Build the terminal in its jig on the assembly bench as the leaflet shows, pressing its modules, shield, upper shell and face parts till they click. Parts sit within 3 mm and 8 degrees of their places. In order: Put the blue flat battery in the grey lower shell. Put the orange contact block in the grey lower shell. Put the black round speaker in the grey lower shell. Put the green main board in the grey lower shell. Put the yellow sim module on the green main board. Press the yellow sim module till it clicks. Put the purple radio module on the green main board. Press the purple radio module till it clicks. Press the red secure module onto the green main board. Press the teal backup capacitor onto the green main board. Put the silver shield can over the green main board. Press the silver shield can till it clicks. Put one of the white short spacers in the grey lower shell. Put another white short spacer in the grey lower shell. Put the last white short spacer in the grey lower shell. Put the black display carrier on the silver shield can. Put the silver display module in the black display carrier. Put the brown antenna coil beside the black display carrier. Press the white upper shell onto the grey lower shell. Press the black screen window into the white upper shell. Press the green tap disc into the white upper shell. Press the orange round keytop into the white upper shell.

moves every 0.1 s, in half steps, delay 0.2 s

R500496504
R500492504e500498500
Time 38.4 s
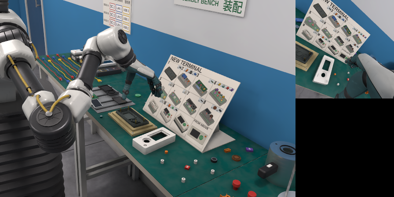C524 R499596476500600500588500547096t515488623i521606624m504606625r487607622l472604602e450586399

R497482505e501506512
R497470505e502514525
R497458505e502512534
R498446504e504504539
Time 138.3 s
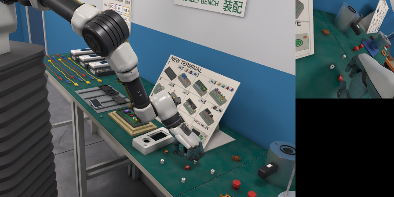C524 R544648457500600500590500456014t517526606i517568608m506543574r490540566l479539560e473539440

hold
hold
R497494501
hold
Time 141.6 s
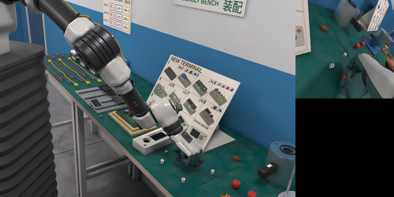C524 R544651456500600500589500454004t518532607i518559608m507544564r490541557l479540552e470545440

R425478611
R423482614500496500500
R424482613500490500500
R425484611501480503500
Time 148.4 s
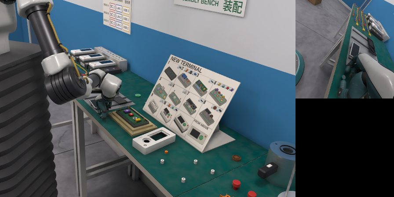C524 R455655542500600500459500591012t518528606i517566608m507543574r490540566l479539560e443580450

R499500502
Ri501495500
Rt500501500
Rt500502500i500495500
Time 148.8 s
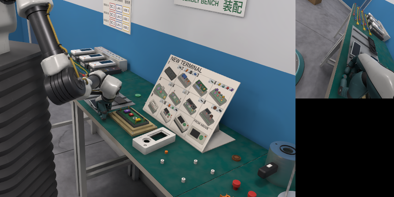C524 R455656542500600500459500591005t518532606i518561607m507543574r490540566l479539560e443581451

Rt500499500i499500500
R497498501t500501499i500498499l500500499
R497496501t500504497i501496497m500500497r500500497l500500497
R497490501t500506497i501495497l501500497
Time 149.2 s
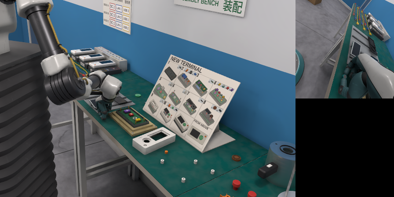C524 R455656542500600500459500591003t518533607i518558608m507543574r490540566l479539560e443581451

R502476501500502500500m500500497r500500497
R504458500500504500500t500505498i501494497m500500497r500500497l501501497
R520450494500520500500t501505498m500500497
R548454487500544500500i501493497m500500497r500500497l500500498
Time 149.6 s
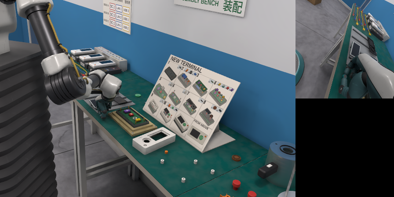C524 R455654542500600500459500591002t517534605i518557607m507543571r490540563l479539557e444580450

R569464479500562500500m500500497r500500497l500500498
R574472479500568500500
R574478479501568498500t500505498m500500497r500501498l500501498
R574482479499568497500
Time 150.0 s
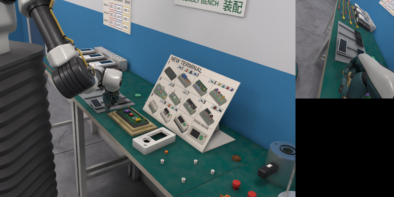C524 R464646539500600500485500599001t518534606i518557608m507544567r490540560l479540554e452570443

R574482479499568497500
R575482480501570498500m500501498r499501499l500501499
R582482476501574498500
R574490479499566497500
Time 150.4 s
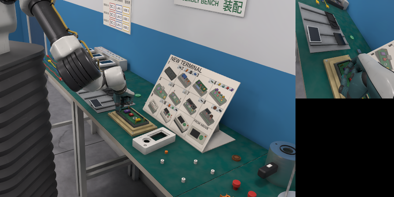C524 R479642535500600500532500595001t518534606i518557608m507544564r491540558l479540552e457562439

R553508485499546497500m500501500r500501499
R525520494498524499500
R507516499
hold
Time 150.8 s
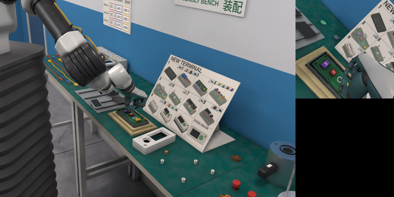C524 R494640530500600500569500573002t518534606i518557608m507545563r490541557l478541551e460560440

R499498502501500498500r500502499
hold
hold
R499514502
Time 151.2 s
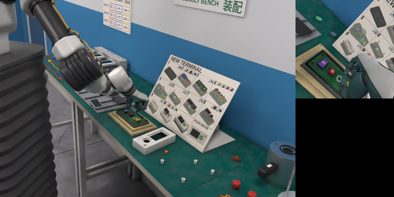C524 R495642530500600500571500570002t518534606i518557608m507545563r490542556l478541551e457563441

R500528504
R498526504
R498514504
hold
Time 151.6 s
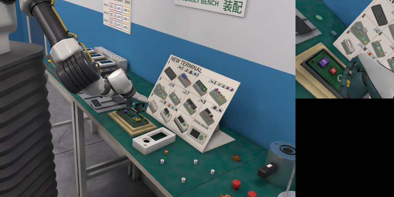C524 R495646530500600500571500570002t518534606i518557608m507545563r490543556l478541551e454567442

hold
hold
R497498501499500502500
R497500501
R497504501
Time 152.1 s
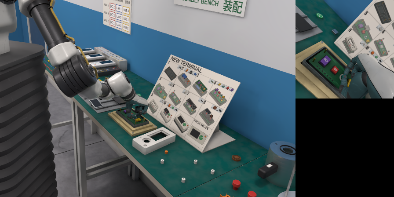C524 R495648530500600500571500570002t518534606i518557608m507545563r490543556l478541551e452569442

R498508504
R498506504
hold
hold
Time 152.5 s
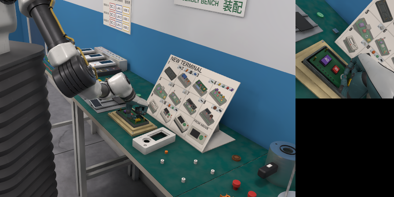C524 R494649530500600500571500570002t518534606i518557608m507545563r490543556l478541551e452570443

R498498499t500502499i501497498
R498496499t500501500i500500501
R499494502t500498500i500502500
R499490502t500495500i499504500
R499470502t500495501i499504499
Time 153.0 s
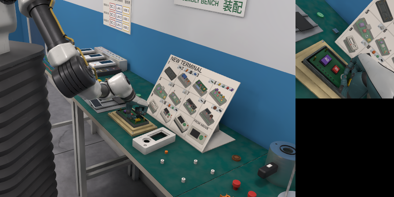C524 R494649530500600500571500570003t518534606i519558608m507545563r490543556l478541551e452570443

R499452502498500499500t500498500i499505500m500499503r500499502l500499502
R499442502m500498507r500496504l501497503
R499446502m500498507r500499505l500498505
R498464504m499500506r500499503
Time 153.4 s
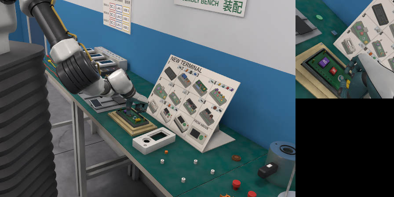C524 R495644530500600500571500570010t518529607i518562608m507545564r490543556l478541551e456565441

Rm499500505r500501504l500500502
Rl501500502
Rm500500502r500501503
Rr500500502l501500502
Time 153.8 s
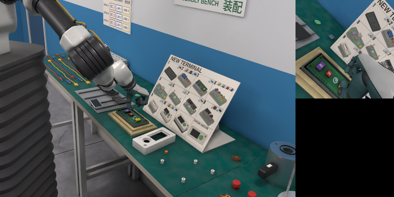C524 R495637530500600499571501570009t518530606i518564608m506543572r490541561l478539556e465555441

Rt500499501i500501502l500500501
Rt500493509i498509511
Rt501479517i497524517
Rt500467516i498533513r500499501l500500501
Rt498468507i500527504
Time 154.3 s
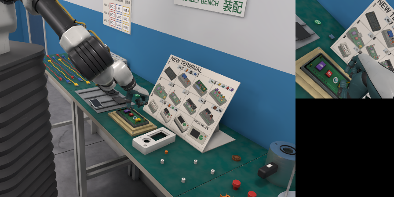C524 R495637530500600499571501570013t518528609i517567612m506543574r490541564l479539558e464555441

Rt498479500i501513499
Rt498490498i501507498r500500501
Ri500504499
hold
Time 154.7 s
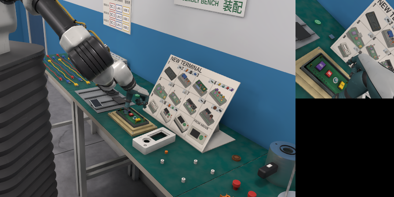C524 R495637530500600499571501570066t517492624i515602625m506543574r490540565l479539559e464555441

hold
hold
R502498529497504497500t500503501i500497501
R505498557493506492500t500509502i500495502
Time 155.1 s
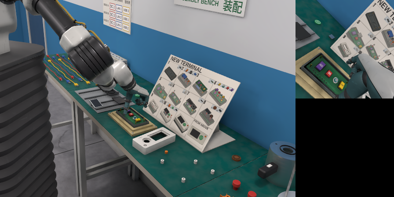C524 R495637530500600499571501570072t516488623i515606624m506543574r490541566l479539559e464555441

R505498586489506491500t499508502i500498501
R505500599488506488500t500517502i500488503m500500498r500500498l500501499
R506500611486508487500t500509500i500491501m500500501r499500500l501500500
R508500622483510485500t500506499i500490500m500500501
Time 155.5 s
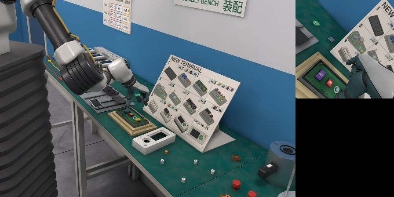C524 R496637539504600495574500568063t515495625i515602625m506543574r490541566l479539559e454572449

R512500627481512485500t500505499i500494499r500500501l500500501
R519500626481512485500t500508499i500493499
R527502618481512485500t500509500i500491500
R536510589481510485500t500511500i500490500
